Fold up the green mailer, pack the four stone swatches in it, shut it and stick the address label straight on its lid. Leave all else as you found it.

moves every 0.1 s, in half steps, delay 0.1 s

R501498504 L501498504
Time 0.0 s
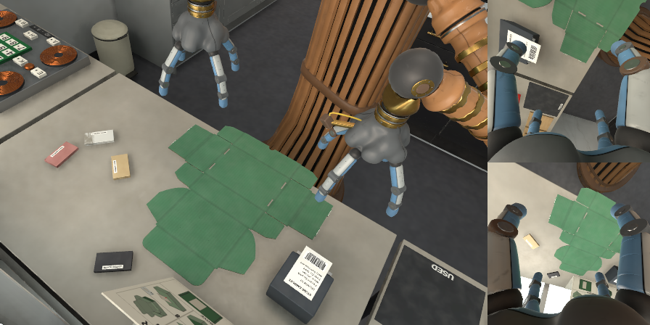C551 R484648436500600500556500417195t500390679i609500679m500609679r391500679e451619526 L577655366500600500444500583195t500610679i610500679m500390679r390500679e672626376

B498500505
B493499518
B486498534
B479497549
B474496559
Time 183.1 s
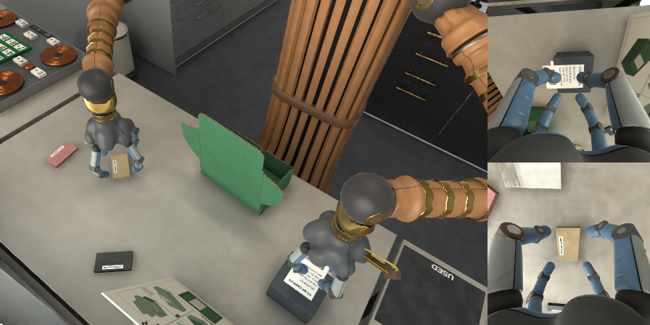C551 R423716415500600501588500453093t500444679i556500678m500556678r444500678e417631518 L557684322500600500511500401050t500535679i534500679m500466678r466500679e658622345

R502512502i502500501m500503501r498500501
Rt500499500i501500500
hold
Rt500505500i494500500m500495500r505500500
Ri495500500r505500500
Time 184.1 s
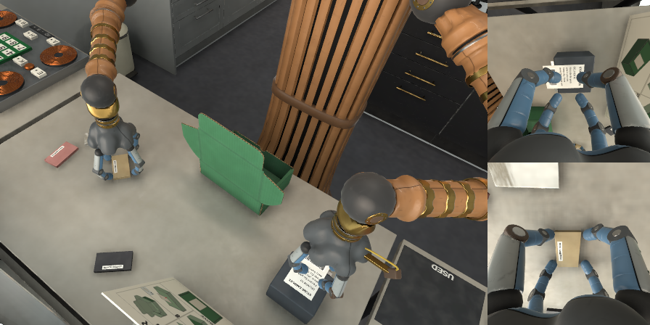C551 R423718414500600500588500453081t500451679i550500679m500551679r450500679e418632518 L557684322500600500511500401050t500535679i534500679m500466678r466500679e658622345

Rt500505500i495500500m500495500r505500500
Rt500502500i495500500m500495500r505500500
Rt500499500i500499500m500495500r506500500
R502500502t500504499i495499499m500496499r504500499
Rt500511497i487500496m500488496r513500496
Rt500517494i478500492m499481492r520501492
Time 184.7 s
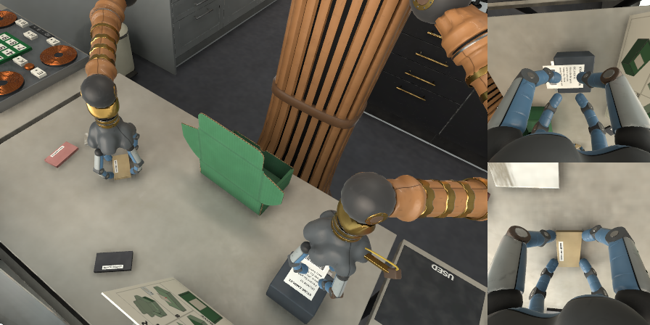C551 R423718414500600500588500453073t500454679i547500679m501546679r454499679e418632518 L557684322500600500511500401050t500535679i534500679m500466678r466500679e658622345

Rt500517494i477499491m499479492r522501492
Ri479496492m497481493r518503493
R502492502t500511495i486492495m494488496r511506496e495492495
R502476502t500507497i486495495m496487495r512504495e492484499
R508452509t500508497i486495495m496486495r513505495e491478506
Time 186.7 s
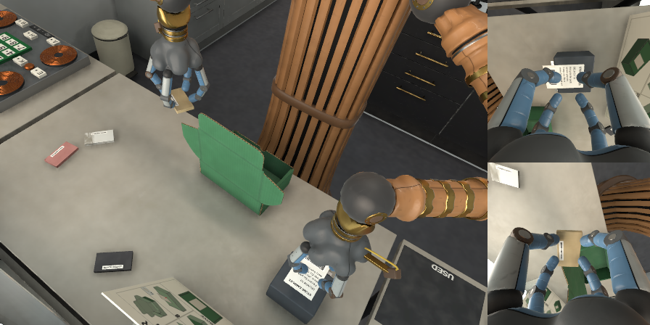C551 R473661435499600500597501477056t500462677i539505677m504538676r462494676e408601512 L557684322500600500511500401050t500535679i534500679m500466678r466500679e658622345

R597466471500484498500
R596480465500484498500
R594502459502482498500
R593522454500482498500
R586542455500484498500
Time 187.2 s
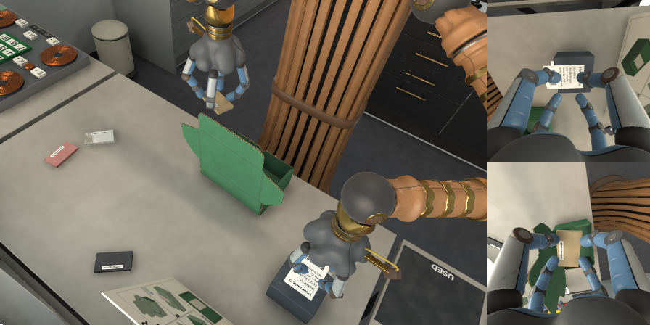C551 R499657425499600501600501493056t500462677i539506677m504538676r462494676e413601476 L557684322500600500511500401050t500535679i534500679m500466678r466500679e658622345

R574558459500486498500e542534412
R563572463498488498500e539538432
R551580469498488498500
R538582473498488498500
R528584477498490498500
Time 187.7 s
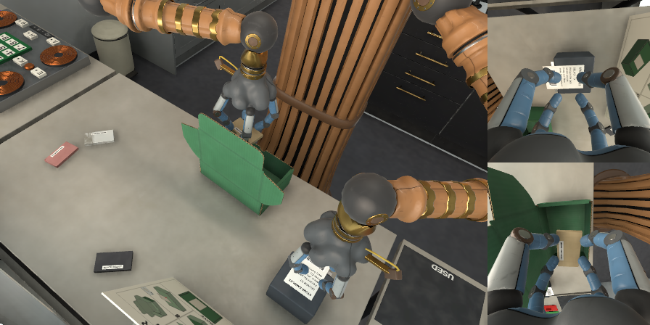C551 R517676414499600501600500506056t500462677i539506677m504538676r462494676e424612457 L557684322500600500511500401050t500535679i534500679m500466678r466500679e658622345

R520576484498494498500
R513560492498496498500
R506538497498496500500
R502516500
hold
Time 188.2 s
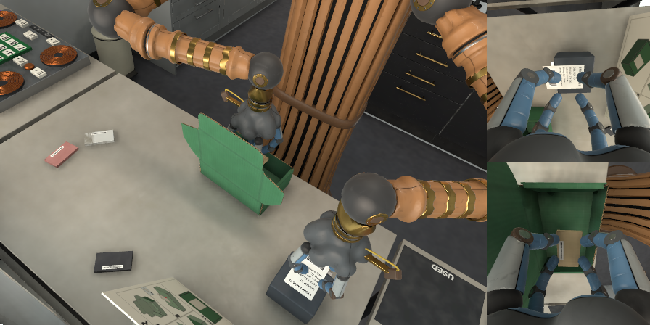C551 R521692410499600501599500511056t500462677i539506677m505538676r462494676e428619455 L557684322500600500511500401050t500535679i534500679m500466678r466500679e658622345

hold
hold
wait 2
R497498505
hold
hold
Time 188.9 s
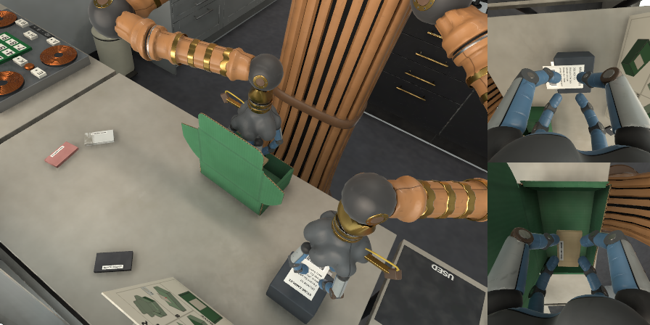C551 R521692410500600501599500511056t500462677i539506677m505538676r462494676e428619455 L557684322500600500511500401050t500535679i534500679m500466678r466500679e658622345

R498498502
hold
R498504502
R499538504
R497576505e503534518
R495586505e503536520
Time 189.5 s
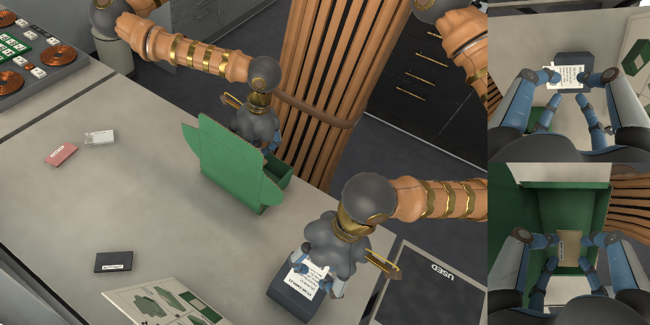C551 R521698410500600501599500511056t500462677i539506677m505538676r462494676e429623457 L557684322500600500511500401050t500535679i534500679m500466678r466500679e658622345

R490576504498502500500e503530518
R494558503e504524513
R498540502e503516508
R500528502
R502520502
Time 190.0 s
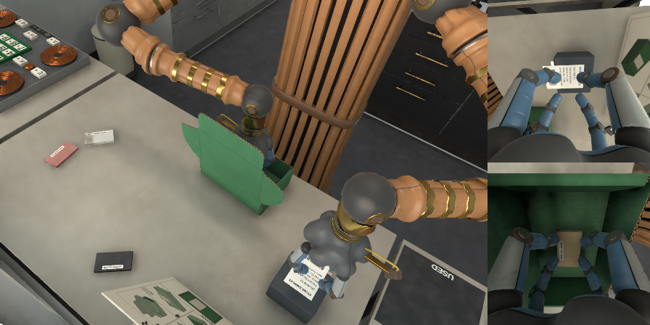C551 R520716410499600501599500510056t500462677i538506677m505538676r462494676e430629460 L557684322500600500511500401050t500535679i534500679m500466678r466500679e658622345

hold
R500506502i486496494m496487495r513504495
Rt500504498i491496497m496493497r507504497
Rt500493501i504496501m496505501r495504501
Rt500485502i514496502m496515502r485504502
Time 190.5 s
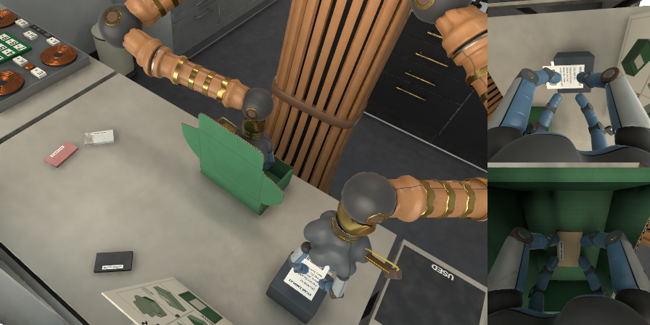C551 R520717410499600500599501510056t500462676i538506676m505538676r462494676e430630459 L557684322500600500511500401050t500535679i534500679m500466678r466500679e658622345

Rt500484503i516496503m496517503r483504503
Rt500486502i516495502m497516503r484505503
Rt500495501i508497501m498507501r493503501
Rt500499500r497503501
Rt500502500i499500500
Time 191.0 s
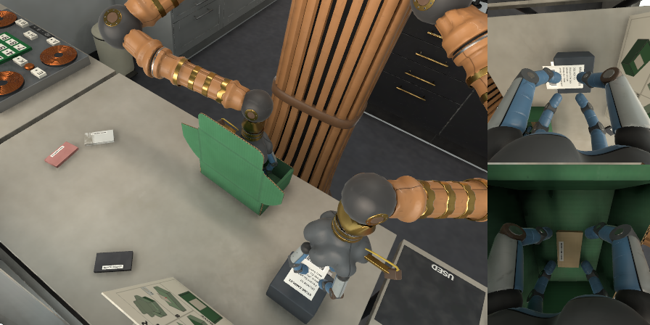C551 R520718410500600500599500510090t500445679i556500679m499555679r445500679e430630460 L557684322500600500511500401050t500535679i534500679m500466678r466500679e658622345

Rr501500500
Ri498500500m501500500
Rm501499500
Rr502500500
R498494502
R499458504m500499500
R499416504
R507398507500502500500
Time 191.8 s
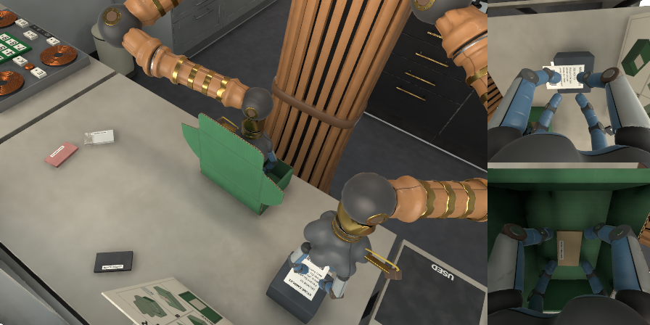C551 R520711410500600500599500510088t500446679i554500679m500554679r447500679e429626459 L557684322500600500511500401050t500535679i534500679m500466678r466500679e658622345

R515400514500504500500t500499500i501500500m500501500r498500500
R522408523500510500500e498468478
R525412528502516500500t500498500i502500500m500502500
R510410533502518500500r498500500
R488406537502516500500t500498500i502500500m500502500r498500500
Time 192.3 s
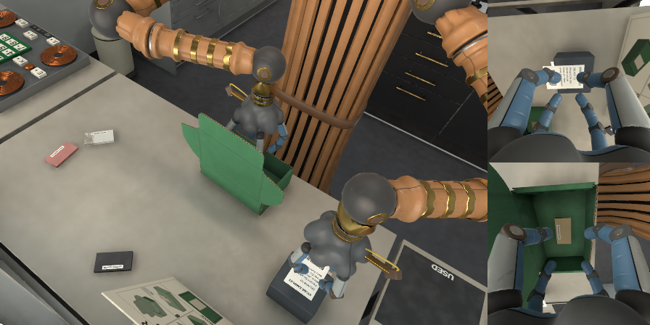C551 R524685415500600500600500501091t500445679i555500679m500555679r445500679e428618455 L557684322500600500511500401050t500535679i534500679m500466678r466500679e658622345

R466408540502516500500
R452412541502514500500i502500500m500502500
R441418534500514500500t500499500m500501500r499500500
R432424528502514500500t500499500m500501500r499500500e455450569
R422432528502512500500t500499500i501500500m500501500r499500500
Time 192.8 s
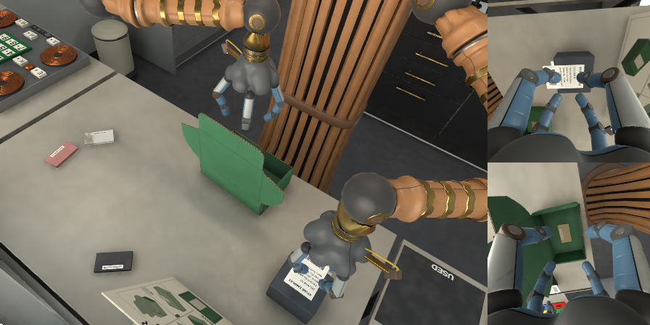C551 R512661424500600499599500487094t500443679i557500679m500557679r443500679e417606468 L557684322500600500511500401050t500535679i534500679m500466678r466500679e658623345

R414440529502512500500t500499500i501500500r498500500
R408450530502512500500m500501500e458430613
R405458528502510502500t500499500i501500500m500502500e461404618
R401466527500510502500t500499500i501500500e474430622
R399480525500512500500t500499500i502500500r499500500e488478620
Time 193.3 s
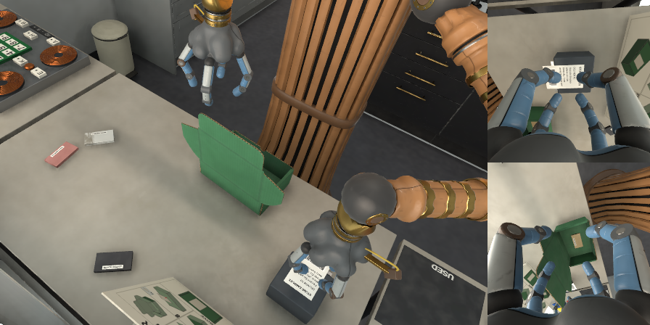C551 R488647431500600500597500476097t500442679i558500679m500559679r441500679e407588499 L557683322500600500511500401050t500535679i534500679m500466678r466500679e658622345

R397494524500512500500t500499500e497504614
R395504524500510500500t500499500m500501500r499500500e506512605
R394518522500510502500t500499500r499500500e508518596
R398526520500510502500e511518585
R402532519500508502500
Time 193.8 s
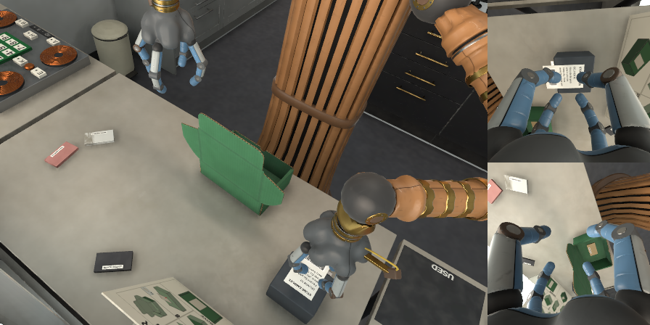C551 R459648437501600500594499467100t500440679i560500679m500560679r440500679e408592529 L557684322500600500511500401050t500535679i534500679m500466678r466500679e658622345

R403538517500508502500t500499500i501500500m500501500r499500500
R409548512500508502500
R412552507501508504500r499500500
R418560508499506504500e511524529
R422566509498506502500t500499500i501500500m500501500r499500500
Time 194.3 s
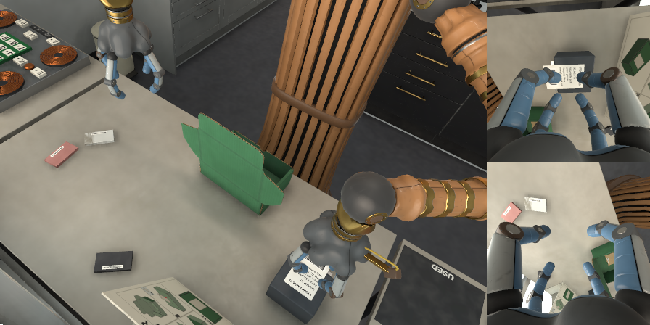C551 R433661440501600501592499460101t500440679i560500679m500560679r440500679e412599543 L557684322500600500511500401050t500535679i534500679m500466678r466500679e658622345

R422572509500506502500r499500500
R426576507498506502500
R432580508499506504500
R437584509499506504500t500499500i501500500m500501500r499500500e508534501
R441582508500506502500
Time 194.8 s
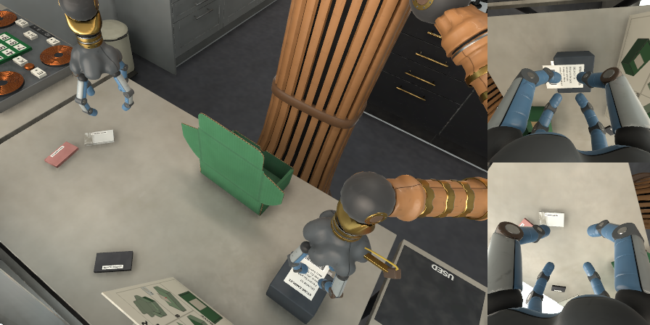C551 R412681442501600500589499455103t500439679i561500679m500561679r439500679e415609547 L557684322500600500511500401050t500535679i534500679m500466678r466500679e658623345

R446576507500506502500
R454562504
R464548502499502504500
R482526501
R498508500
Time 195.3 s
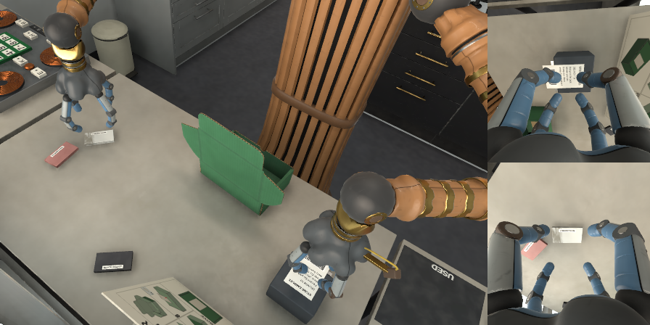C551 R398699444501600500588500452104t500438679i562500679m500562679r438500679e417616546 L557684322500600500511500401050t500535679i534500679m500466678r466500679e658623345

hold
hold
R502498500
hold
R502498500
R504498497
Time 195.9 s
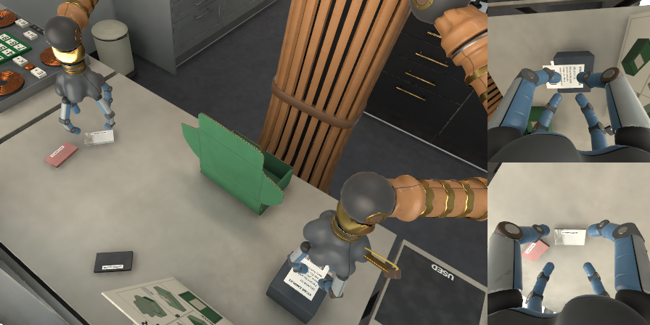C551 R398699444500600500588500452104t500438679i562500679m500562679r438500679e417616546 L557684322500600500511500401050t500535679i534500679m500466678r466500679e658623345

hold
hold
hold
R502542502t500501500i499500500m500499500r501500500
R504582501t500503500i498500500m500498500r502500500e509540484
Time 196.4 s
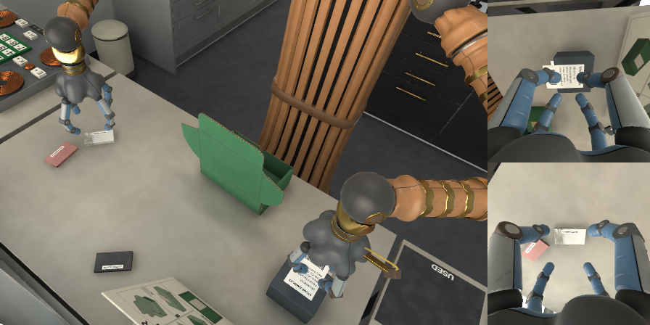C551 R398703443500600500588500452104t500438679i562500679m500562679r438500679e417618545 L557683322500600500511500401050t500535679i534500679m500466678r466500679e658623345

R504582501t500504499i495500499m500495499r505500499e510538486
R505558503t500502500i498500500m500498500r502500500e508528488
R505540503t500503500i496500500m500497500r504500500e505520491
R502526502t500506499i492500499m500492499r508500499
R502512502t500501500i500500501m500500501r500500501
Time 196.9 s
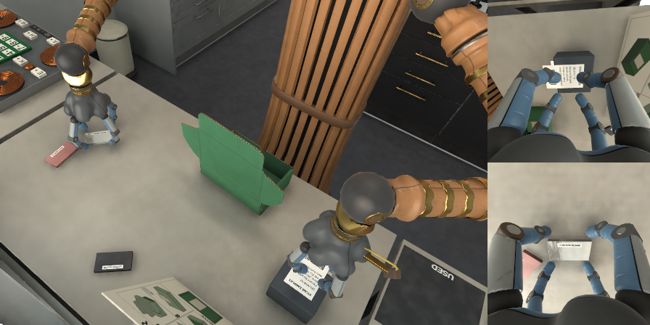C551 R399718443500600500588500452094t500444679i557500678m500557678r443500678e420625543 L557684322500600500511500401050t500535679i534500679m500466678r466500679e658623345

R502504502t500498500i502500500r498500500
Ri504500501m500504501r496500501
Rt500504501i496500501m500496501r504500501
Rt500504501i496500501r504500501
Rt500505500r505500500
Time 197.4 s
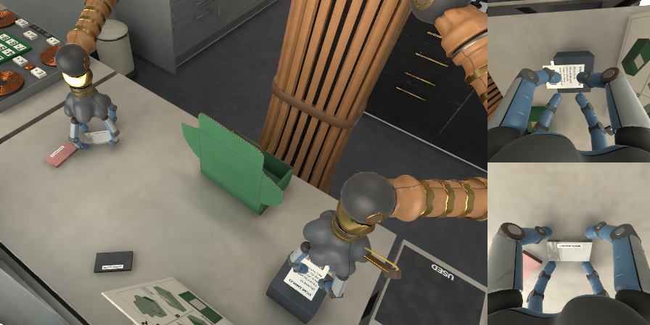C551 R399718443500600500588500452089t500446679i556500679m500554679r445500679e420625543 L557684322500600500511500401050t500535679i534500679m500466678r466500679e658623345

Rt500506500i494500500m500499500r506500500
Rt500506500i494501500r506500500
Rt500505500r505500500
Rt500506500i494501500r506500500
Rt500506500i494500500
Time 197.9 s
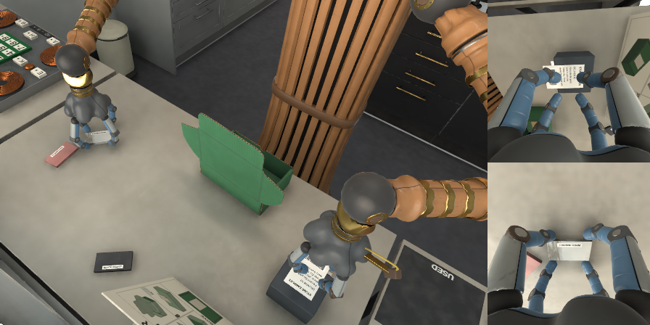C551 R399718443500600500588500452081t500453679i551500679m500554679r450500679e420625543 L557684322500600500511500401050t500535679i534500679m500466678r466500679e658623345

Rt500506500r501500500
Rt500500499i494500500
Rt500499499i494500499
Ri494500500
Ri494500500
Ri495500500
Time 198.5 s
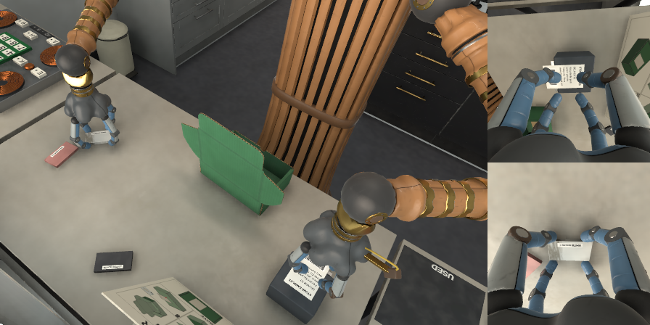C551 R399718443500600500588500452079t500455679i544500679m500554679r450500679e420625543 L557684322500600500511500401050t500535679i534500679m500466678r466500679e658623345

Ri495500500
Ri494500500
Rt500503499i495500498m500494498r506500498
R500496502t500509497i486500495m500486496r515500496
R503476504t500514495i479500491m500478493r523500492
R515454504500504500500t500514495i479501492m501479494r522498493
R535444504500508500500t500508497i484502493m502486495r515498494
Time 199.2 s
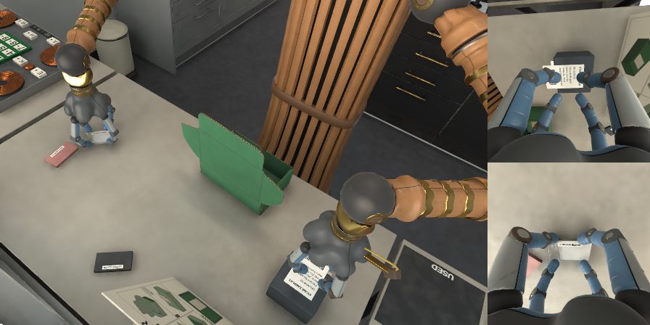C551 R399716443500600500588500452064t500461677i536498677m498545677r458502677e419624544 L557684322500600500511500401050t500535679i534500679m500466678r466500679e658623345

R562444504500514500500t500508497i484504493m503487496r515497494
R584452506500520500500
R598460505500524498500
R602462505500524498500e507510503
R603460507500524498500m505489496e504508497
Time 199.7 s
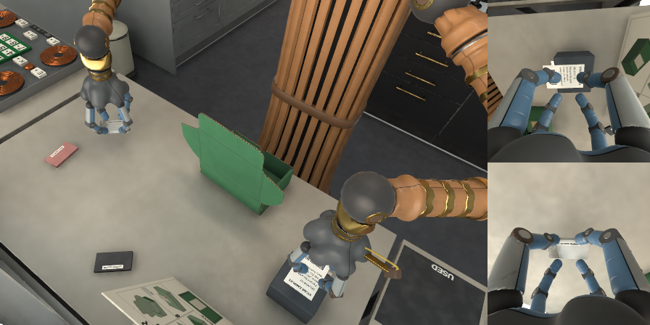C551 R420702445500600499578500437059t500462676i534495677m495541676r461506676e421623550 L557683322500600500511500401050t500535679i534500679m500466678r466500679e658622345

R603458507502522498500r513494495
R602458505502522498500
R602460503502522498500
R600464501502522498500
R597468496502522498500e486504452
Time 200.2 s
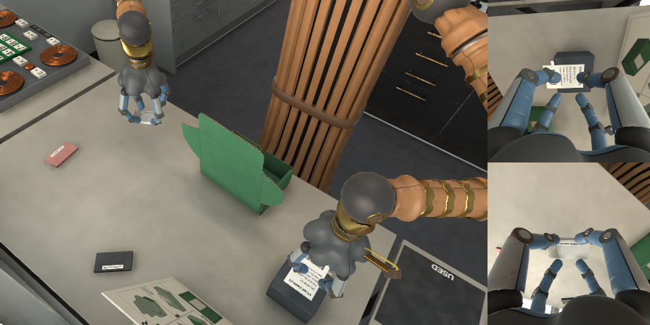C551 R447691446499600500562500421058t500462677i534495677m495541676r461506676e422628546 L557683322500600500511500401050t500535679i534500679m500466678r466500679e658623345

R598470489500520498500e475486437
R601470485500520500500e466476421
R604476480502522498500e466474398
R605482474502522498500e466468382
R602488466500520498500e484494373
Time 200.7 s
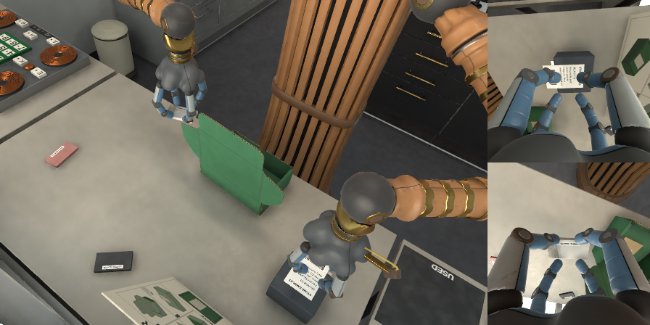C551 R474684442499600500544500410058t500462677i534494676m495541676r461506676e414622523 L557684322500600500511500401050t500535679i534500679m500466678r466500679e658622345

R598492459500520498500r507497497e506528371
R593500452500520498500r501500500e512518366
R590512446500518498500t500506499i493501498m501492498r505500499e515502363
R586520443500518498500t500491505i513500508m500510506r488500507e526508370
R583520439500518498500t500494506i511500509m500508507r491500508e531496371
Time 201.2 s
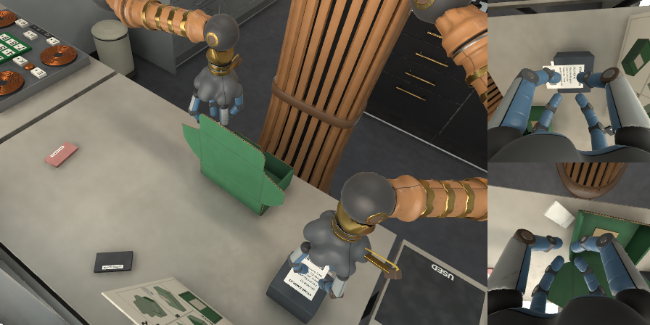C551 R500684429499600500526501403037t500472673i519500670m500529672r474500671e418626485 L557684322500600500511500401050t500535679i534500679m500466678r466500679e658622345

R579520438498516498500t500496504i509500507m500506505r493500506e537498384
R571526439498514498500t500502501i500500502m500499502r501500502e545518407
R558528447498512498500t500505500i496500500m500496500r505500500
R541524456498508498500t500504500i496500500m500496500r505500500
R524516472498506498500t500504500i496500500m500495500r505500500
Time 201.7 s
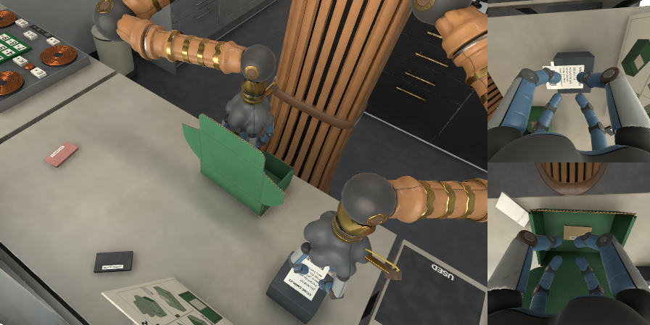C551 R519691412499600501512501401047t500468679i528500678m500535679r468500679e430629460 L557684322500600500511500401050t500535679i534500679m500466678r466500679e658623345

R508506488t500505500i496500500m500496500r505500500
Ri496500500m500495500r505500500
Rt500504500i496500500m500495500r505500500
Rt500505500i495500500m500495500r505500500
Ri495500500m500495500r506500500
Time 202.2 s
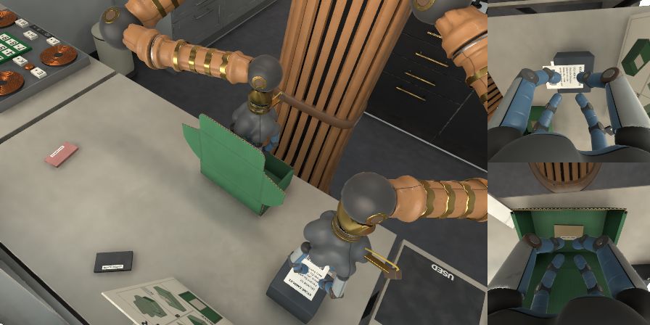C551 R521693409500600500510500401034t500475679i522500679m500528679r475500679e431630459 L557684322500600500511500401050t500535679i534500679m500466678r466500679e658623345

Rt500505500i495500500m500495500r506500500
R499500504t500505500i495500500m500495500r506500500
Rt500505500i495500500m500495500r506500499
Rt500505500i495500500m500495500r506500499
Rt500505500i495500500m500495500r506500500
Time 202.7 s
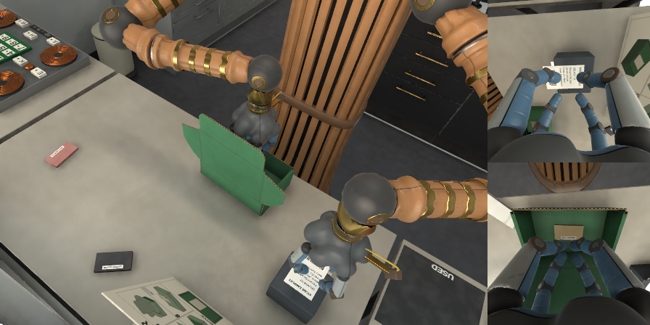C551 R521693410500600500510500401019t500483679i515500679m500521679r483500679e430630460 L557684322500600500511500401050t500535679i534500679m500466678r466500679e658623345

Rt500505500i494500500m500494500r505500500
Rt500505500i494500500m500494500r505500500
Rt500505500i494500500m500494500r506500500
Rt500506500i495500499m500494500r506500500
R499496504t500507499m500493499 L501494504
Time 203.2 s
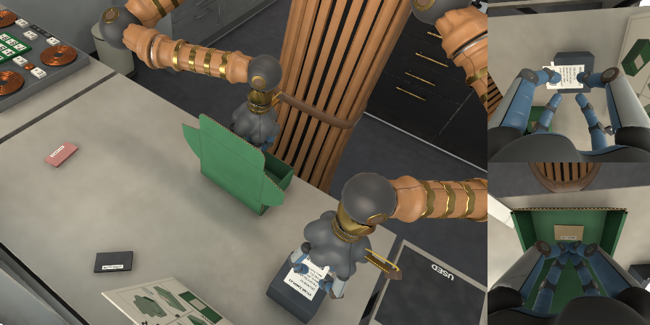C551 R521693410500600500510500401007t500488680i510501681m500515680r489501680e431630460 L557684322500600500511500401050t500535679i534500679m500466678r466500679e658623345

R499484504t500506498m500492498e498482500 L501484504e496484499
R500468502t500509495i489499494m500489494r511499494e500464500 L498468502e494468499
R500456502t500512493i484499491m500485491r516499491e500456500 L498454502e493456497
R501454504t500517490i477499485m500477486r524499485e500456500 L501450504e493456497
R499456504t500520488i473499482m500473483r527499482e500458500 L501454504e496458499
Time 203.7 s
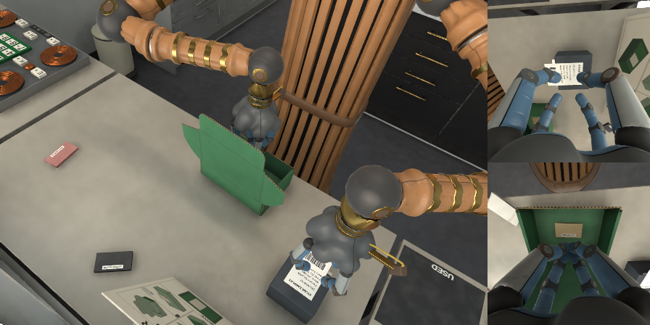C551 R521685410500600500510500401003t500490681i510501681m500513680r490501681e430622460 L557676322500600500511500401050t500535679i534500679m500466678r466500679e658614345

R498466502m500474483e500464502 L498468502e494466499
R500484502 L498484502
hold
hold
hold
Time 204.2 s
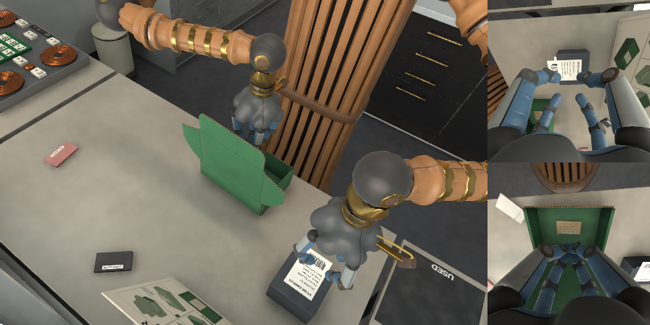C551 R521680410500600500510500401002t500491680i509501680m500512680r491501680e431617460 L557671322500600500511500401050t500535679i534500679m500466678r466500679e658609345

hold
R475516541500504500500t500518489m500475484r526499483 L501498504
R450534576500508500500t500503495i490499491m500490491r510499491
R439538594500510500500t500475501i525499501m500524500r475499501e453506616
R435534596500510500500t500448500i549499500m500550500r451499500e456492619
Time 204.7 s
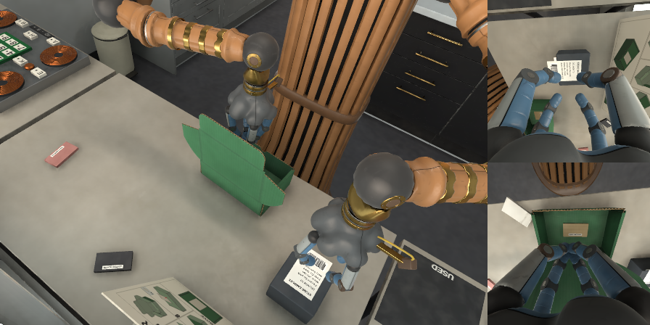C551 R514685420500600500506500400004t500489679i509501679m500512679r490500679e424619476 L557671322500600500511500401050t500535679i534500679m500466678r466500679e658609345

R435530596500510500500t500450501i549500502m500551502r452500502e459484627
R437528594500510500500t500470498i531500499m500535499r469500499
R444528589502510500500t500488498i520500498m500516498r480500498
R453530579502510502500
R464530563502510502500
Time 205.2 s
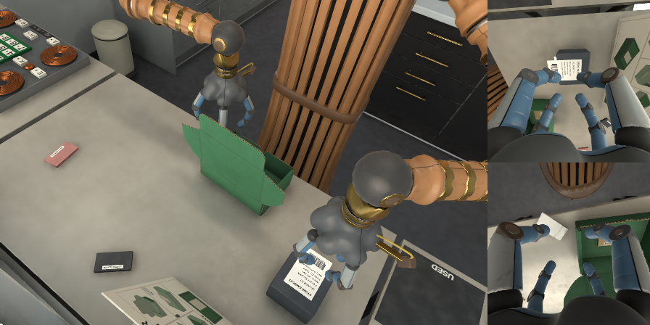C551 R498693444501600499497499400108t500436679i561500679m500564679r439500679e416614512 L557671322500600500511500401050t500535679i534500679m500466678r466500679e658609345

R473528545502508500500
R484516525
R495504509
hold
hold
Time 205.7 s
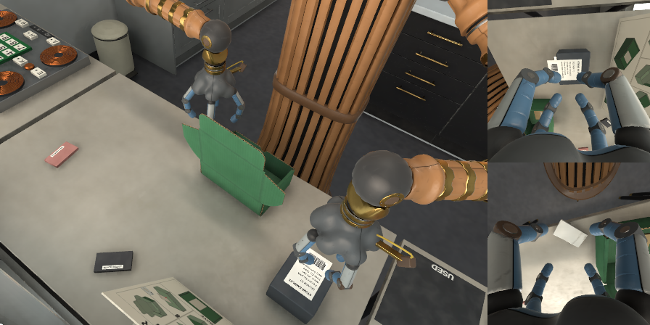C551 R492698453500600500492500400112t500434679i566500679m500566679r434500679e415613521 L557671322500600500511500401050t500535679i534500679m500466678r466500679e658609345

R502542502500498502500
R505582505500494500500
R505580505
R501558504498498500500
R501540504
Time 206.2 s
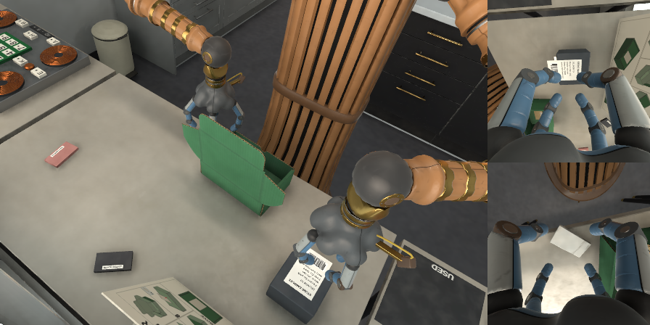C551 R493713453500600500495500400112t500434679i566500679m500566679r434500679e418619521 L557671322500600500511500401050t500535679i534500679m500466678r466500679e658609345

R501526504
R500512502
hold
hold
R500498502t500503500i497500500m500497500r503500500
Rt500505500i495500500m500495500r505500500
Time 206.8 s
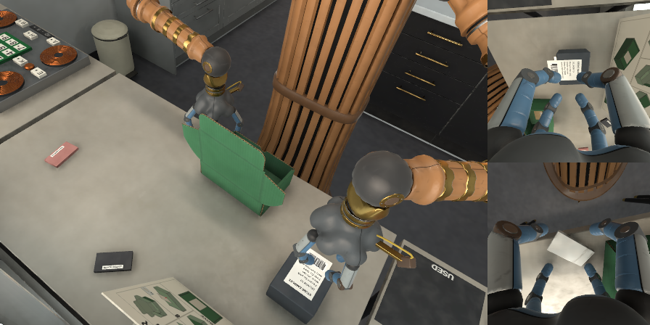C551 R493718453500600500495500400111t500435679i566500679m500566679r434500679e419621521 L557671322500600500511500401050t500535679i534500679m500466678r466500679e658609345

Rt500505500r505500500
Rt500505500i495500500m500495500r505500500
Rt500505500i495500500m500495500r505500500
Rt500506500i495500500m500495500r505500500
Rt500506500i495500500m500501500r505500500
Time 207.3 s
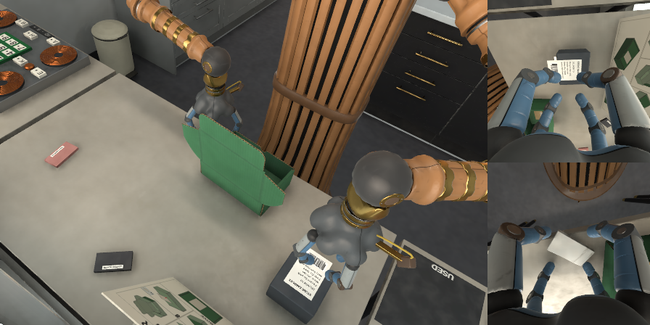C551 R493718453500600500495500400096t500443679i558500679m500559679r442500679e419621521 L557671322500600500511500401050t500535679i534500679m500466678r466500679e658609345

Rt500506500i495500500m500502500r505500500
Rt500506500i495500500r505500500
Rt500506500i495500500r505500500
Rt500506500i495500500r505500500
Rt500500499i495500500r505500500
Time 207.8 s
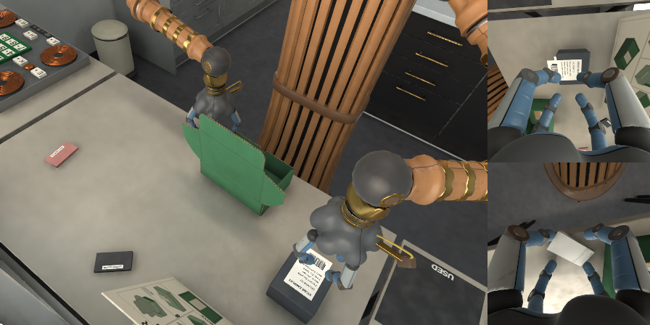C551 R493718453500600500495500400089t500452679i551500679m500561679r449500679e419621521 L557671322500600500511500401050t500535679i534500679m500466678r466500679e658609345

Ri495500500r505500500
Rt500498500i495500500r505500500
Ri495500500r505500500
Ri495500500r505500500
Ri495500500r505500500
